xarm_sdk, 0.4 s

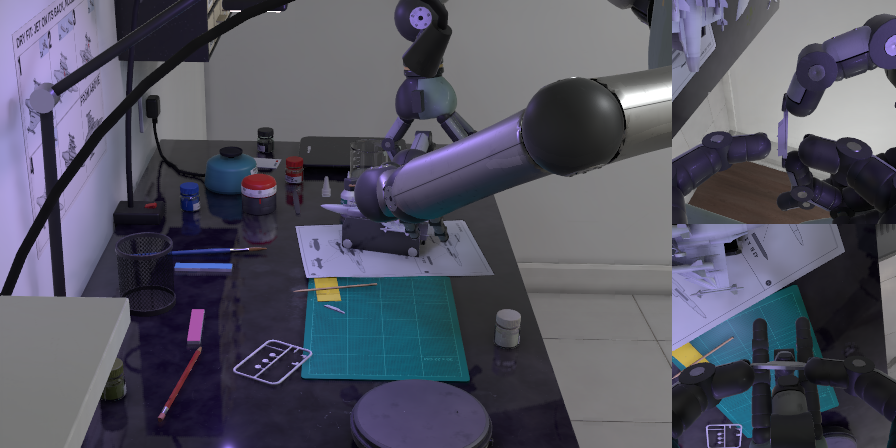R 467 -53 918, -10 17 -98, -95 28 14, 29, tips 0 -27 129, 23 92 137, 0 20 130, -23 92 138. L 466 -51 919, -35 -91 -22, 2 -24 97, 16, tips 0 18 130, 23 -96 134, 0 -15 131, -23 -97 134. Base. Camera 609 1398 1476, 0 -91 -41, -100 -1 1
right.set_servo_cartesian([466.7, -52.7, 918.1, 171.7, 7.5, -107.6])
right.set_gripper_position(195)
right.move_thumb(0.0, -26.9, 129.1)
right.move_index(23.0, 92.1, 137.1)
right.move_middle(0.0, 19.7, 130.1)
right.move_ring(-23.0, 92.4, 137.5)
left.set_servo_cartesian([465.8, -50.9, 918.8, 102.6, 5.8, -19.6])
left.set_gripper_position(106)
left.move_thumb(0.0, 17.9, 129.5)
left.move_index(23.0, -96.4, 134.4)
left.move_middle(0.0, -15.4, 130.9)
left.move_ring(-23.0, -97.2, 133.5)
base.move(0.0, 0.0, 0.0)

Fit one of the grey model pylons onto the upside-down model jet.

right.set_servo_cartesian([466.7, -52.6, 918.3, 171.7, 7.5, -107.6])
right.set_gripper_position(96)
right.move_thumb(0.0, -25.9, 128.3)
right.move_index(23.0, 92.7, 136.9)
right.move_middle(0.0, 17.4, 129.3)
right.move_ring(-23.0, 97.4, 134.1)
left.set_servo_cartesian([466.3, -49.1, 918.8, 102.6, 5.8, -19.6])
left.set_gripper_position(134)
left.move_thumb(0.0, 19.4, 128.5)
left.move_index(23.0, -102.4, 129.4)
left.move_middle(0.0, -16.8, 130.8)
left.move_ring(-23.0, -102.3, 129.5)
base.move(0.0, 0.2, 0.0)
